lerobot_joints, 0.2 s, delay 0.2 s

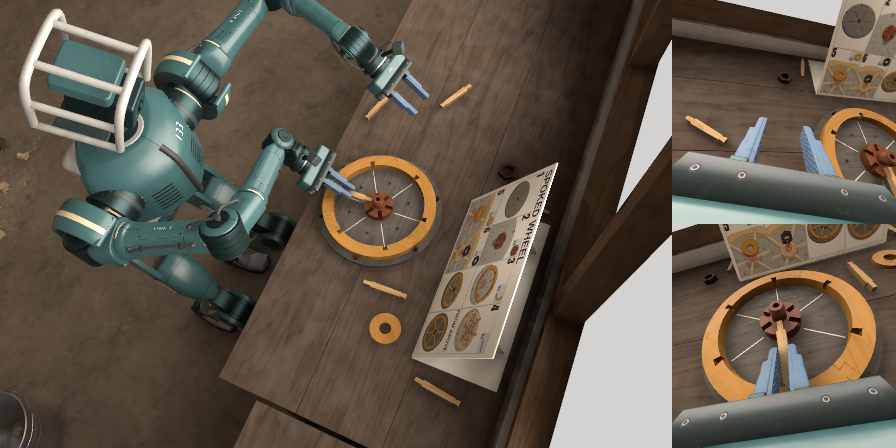R joints 98 -17 -107 88 -133 89 113, 464 161 850, 81 -1 -58, -1 -100 0, 12. L joints 124 82 -122 107 -105 38 24, 555 404 938, 81 -13 -58, -16 -99 0, 46. Torso joints 255. Base. Camera 856 -411 2081, -28 35 -90, 91 41 -12
{"right_j1.pos": 98.3, "right_j2.pos": -17.1, "right_j3.pos": -107.1, "right_j4.pos": 88.3, "right_j5.pos": -133.4, "right_j6.pos": 89.0, "right_j7.pos": 112.9, "right_grip.pos": 11, "left_j1.pos": 124.4, "left_j2.pos": 82.1, "left_j3.pos": -122.5, "left_j4.pos": 107.1, "left_j5.pos": -104.7, "left_j6.pos": 38.1, "left_j7.pos": 23.8, "left_grip.pos": 41, "t1.pos": 255.2, "forward.pos": 0.0, "left.pos": 0.0, "turn_left.pos": 0.0}

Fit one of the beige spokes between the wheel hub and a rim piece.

{"right_j1.pos": 98.0, "right_j2.pos": -17.4, "right_j3.pos": -107.4, "right_j4.pos": 88.0, "right_j5.pos": -133.6, "right_j6.pos": 89.0, "right_j7.pos": 113.1, "right_grip.pos": 0, "left_j1.pos": 124.4, "left_j2.pos": 82.1, "left_j3.pos": -122.5, "left_j4.pos": 107.1, "left_j5.pos": -104.6, "left_j6.pos": 38.1, "left_j7.pos": 23.8, "left_grip.pos": 41, "t1.pos": 255.2, "forward.pos": 0.0, "left.pos": 0.0, "turn_left.pos": 0.0}
